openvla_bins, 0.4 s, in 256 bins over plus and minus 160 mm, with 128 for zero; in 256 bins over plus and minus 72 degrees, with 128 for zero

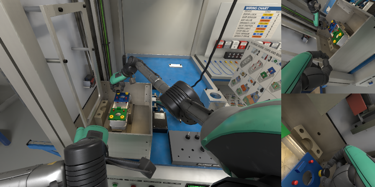R -137 -17 781, -4 62 78, -100 3 -8, 9, tips 15 29 124, 15 61 126, 7 45 63, -10 43 56, -22 42 51. L -134 172 376, -37 70 61, 4 67 -74, 0, tips 33 -78 95, 29 -110 121, 5 -40 64, -10 -37 59, -22 -38 54. Base. Head -36 36. Camera 1438, 2 -80 -60

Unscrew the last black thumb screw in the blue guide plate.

128 127 128 132 145 139 21 127 115 132 126 142 133 128 128 128 128 128 128 128 128 128 128 128 128 128 128 128 0 128 128 128 128 128 128 128 128 128 128 128 128 128 128 128 128 128 128 128 128
